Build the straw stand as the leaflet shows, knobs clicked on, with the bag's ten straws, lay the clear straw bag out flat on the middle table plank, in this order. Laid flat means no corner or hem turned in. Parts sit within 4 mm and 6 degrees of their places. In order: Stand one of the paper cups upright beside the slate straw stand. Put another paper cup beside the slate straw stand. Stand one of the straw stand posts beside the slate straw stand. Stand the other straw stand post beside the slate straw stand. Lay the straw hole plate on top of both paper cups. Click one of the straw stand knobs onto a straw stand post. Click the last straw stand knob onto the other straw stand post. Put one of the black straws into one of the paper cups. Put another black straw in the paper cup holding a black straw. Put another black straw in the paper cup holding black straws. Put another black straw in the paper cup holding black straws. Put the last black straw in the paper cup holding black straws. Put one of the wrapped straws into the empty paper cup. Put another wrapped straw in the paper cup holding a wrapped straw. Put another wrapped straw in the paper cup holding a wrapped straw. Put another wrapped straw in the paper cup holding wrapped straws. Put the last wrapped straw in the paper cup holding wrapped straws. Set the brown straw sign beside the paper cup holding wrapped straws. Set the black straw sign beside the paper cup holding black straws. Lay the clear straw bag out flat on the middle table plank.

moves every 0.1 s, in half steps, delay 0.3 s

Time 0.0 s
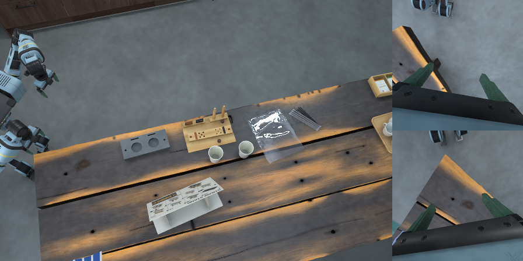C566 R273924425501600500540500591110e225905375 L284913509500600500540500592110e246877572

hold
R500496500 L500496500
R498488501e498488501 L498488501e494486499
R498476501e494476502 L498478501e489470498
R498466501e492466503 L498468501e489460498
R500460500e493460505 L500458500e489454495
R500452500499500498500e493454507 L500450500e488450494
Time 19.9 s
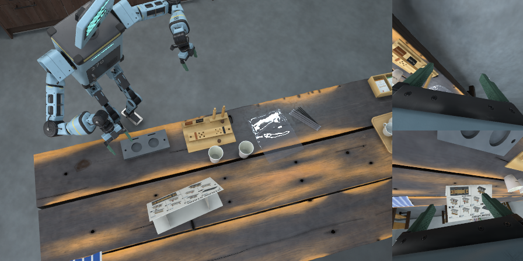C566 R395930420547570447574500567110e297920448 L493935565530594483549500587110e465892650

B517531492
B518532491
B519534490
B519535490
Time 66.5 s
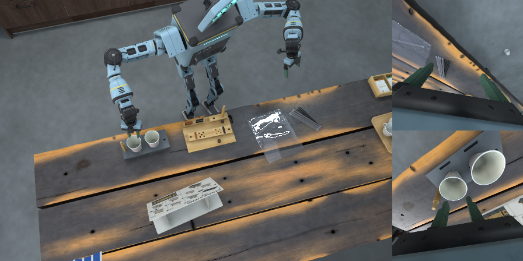C566 R408942442499597474600500496040e384865525 L653935547523594475572500569110e651893637

R604498539502480499500
R606500538502478499500
R606498538500478497500
R607498539500478500500
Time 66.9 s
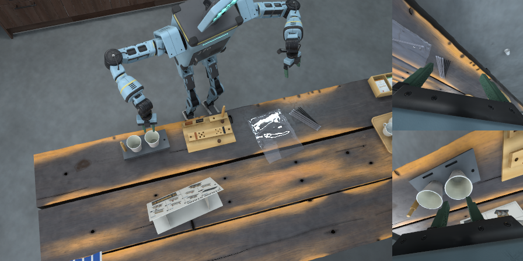C566 R431941450502597474599501510040e385865524 L653935547523594475572500569110e651893637

R605498540500480500500
R604500539500480500500
R606498538502478499500
R607498539502478499500e550572439
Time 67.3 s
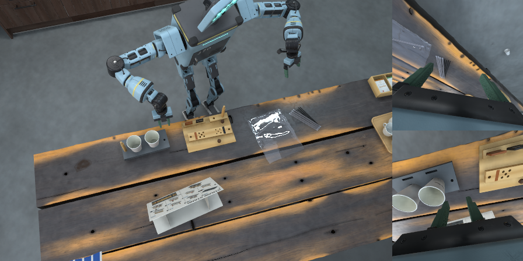C566 R454941459506597475596501526040e387872517 L652935547523594475572500569110e651893637

R607498539500480500500e561566437
R606498538500480500500e573568438
R605498540500478500500
R604500539500478500500
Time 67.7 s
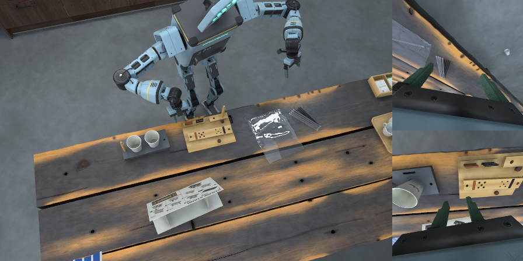C566 R476940467510597476591500541040e395887506 L652935547523594475572500569110e651893637

R604498539500480500500
R607498539500480500500
R606498538500480500500
R605498540500478500500e609524466
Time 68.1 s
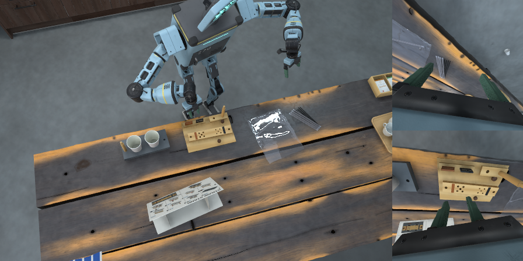C566 R499940476514597478584500554040e413901493 L652935547523594475572500569110e651892637

R605498540500478497500e606504469
R604498539502480499500e603490473
R598500538500480500500e602494484
R581508531499482498500
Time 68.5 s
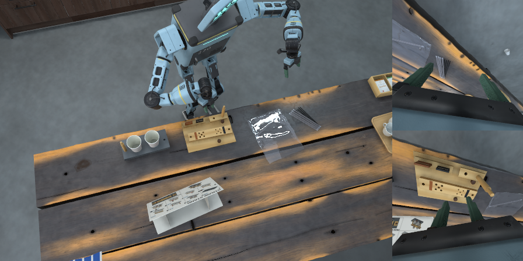C566 R522939485517597480574501567040e437910484 L653935547523594475572500569110e651892637

R558520522500484500500
R531522512502490499500
R511516505500494497500
R500512500
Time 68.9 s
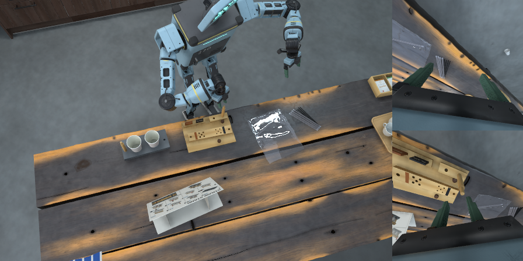C566 R541940492519597483564501576040e458909481 L653935547523594475572500569110e651892637

hold
R500502500
hold
hold
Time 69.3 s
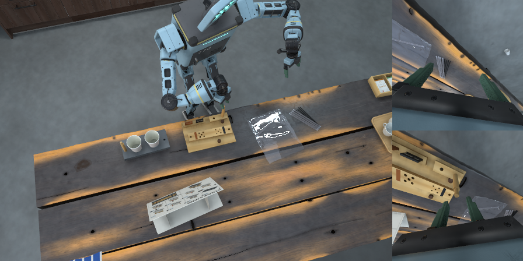C566 R544943493521597484561500579040e461911481 L652935547523594475572500569110e651892637

R500514500
R500528500
R500540500
R500542500
R500536500
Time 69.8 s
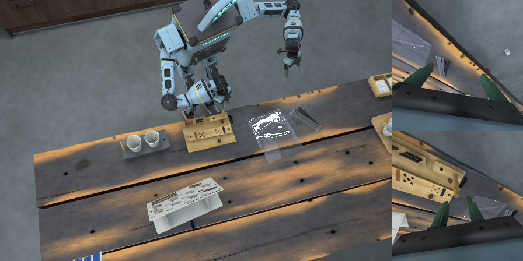C566 R544944493521596484561500579040e460912482 L653935547523594475572500569110e651892637

R500526500
R500514500
hold
hold
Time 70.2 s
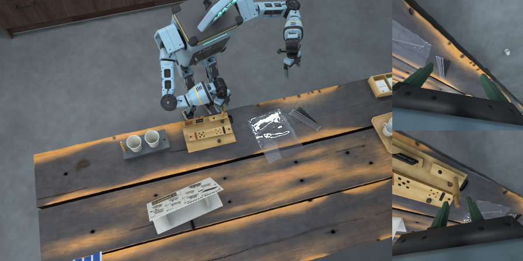C566 R544953493521597484561500579040e459916483 L653935547523594475572500569110e651892637

R500498500500500500467
hold
hold
hold
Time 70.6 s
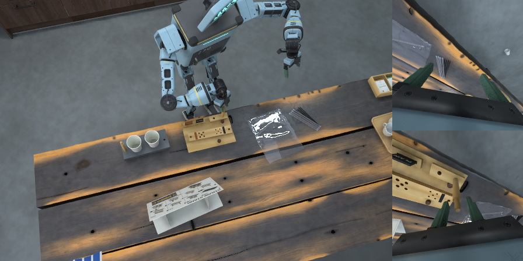C566 R544955493521596484561500579040e458916484 L653935547523594475572500569110e651892637

hold
hold
hold
hold
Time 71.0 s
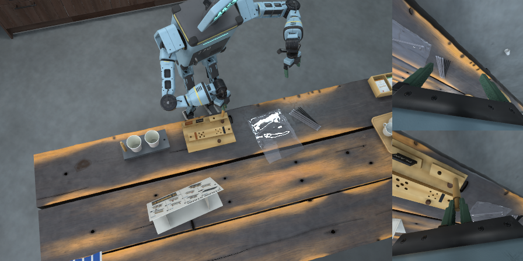C566 R544955493521596484561500579011e458916484 L653935547523594475572500569110e651892637

R500482500500504500500
R499460498500510500500
R498432497500516500500
R491418494500522503500e515448477
R467432484500526503500e487438475
R439458473500526500500e444442481
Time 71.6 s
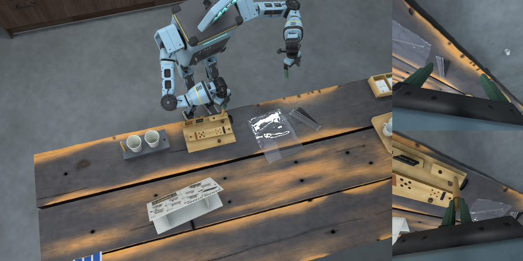C566 R544949493520596483565500576011e459915483 L652935547523594475572500569110e651892637

R416484465500526500500e413458491
R406498459500526500500e400472505
R401504458500526500500
R401504458500526500500
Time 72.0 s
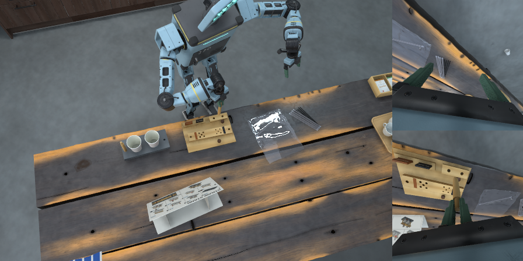C566 R537937490517597480576500564011e456904479 L653935547523594475572501569110e651892637

R401504458501526502500
R400504456501526502500
R401504458500526500500
R401504458500526500500
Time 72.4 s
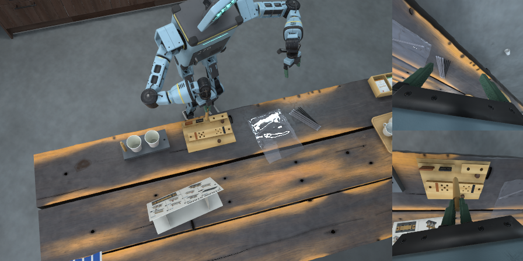C566 R513937479512596477589500546011e434899482 L653935547523594475572501569110e650892637

R401504458500526500500
R401504455498526501500
R400504456498526501500
R400504456500526500500
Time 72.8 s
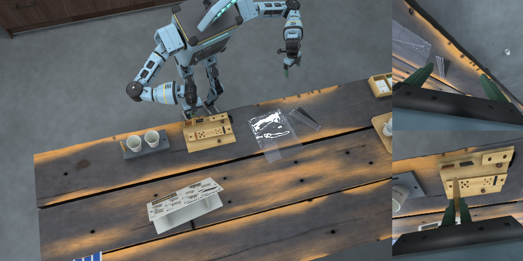C566 R495938471508597476595500531011e413894491 L652935547523594475572501569110e650892637

R401504458500526500500
R402504459500526500500
R405504460498524501500
R412506462498524501500
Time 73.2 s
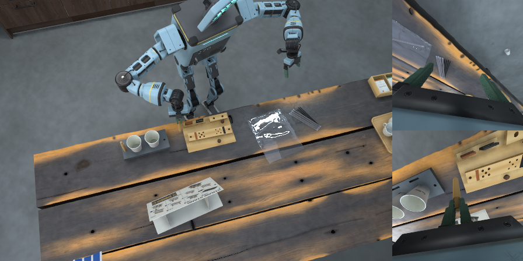C566 R473939461503597474599500512011e398887502 L653935547523594475572501569110e650892637

R433518472501518502500
R457528481501512502500
R479526491
R493518497
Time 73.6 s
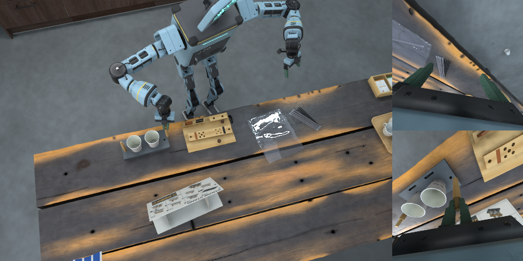C566 R451940452498596474600500491011e390880512 L652935547523594475572501569110e650892637

R500510500
R500504500
hold
R500500500
